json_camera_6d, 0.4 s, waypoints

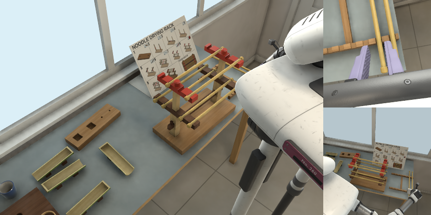R 534 -218 1586, -42 29 86, 67 -53 51, 26. Base. Camera 1100, 0 -69 -72
{"arm": {"position": [0.534, -0.218, 1.586], "rotation": [-0.603, -0.797, -0.031, 0.675, -0.531, 0.513], "gripper": 0.026}, "base": [0.000, 0.000, 0.000]}

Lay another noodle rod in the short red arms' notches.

{"arm": {"position": [0.472, -0.203, 1.684], "rotation": [-0.599, -0.800, -0.028, 0.681, -0.527, 0.508], "gripper": 0.026}, "base": [0.000, 0.000, 0.000]}
